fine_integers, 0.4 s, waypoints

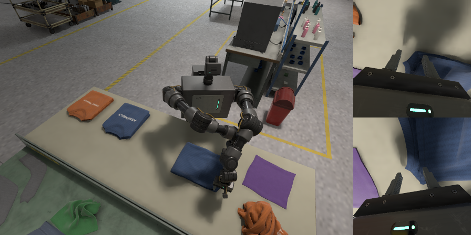R 442 133 874, 0 0 -100, -41 -91 0, 55. L 636 48 873, -2 -4 -100, -41 -91 5, 55. Base. Camera 1108 -249 2016, -70 3 -72, 2 100 2
44242,13326,87358,30707,-6562,-55,5465,63560,4770,87270,30273,-6432,-145,5500,0,0,0

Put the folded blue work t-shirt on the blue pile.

43661,13246,87415,30650,-6614,-104,5465,63046,4604,87379,30220,-6493,-122,5500,7,0,0
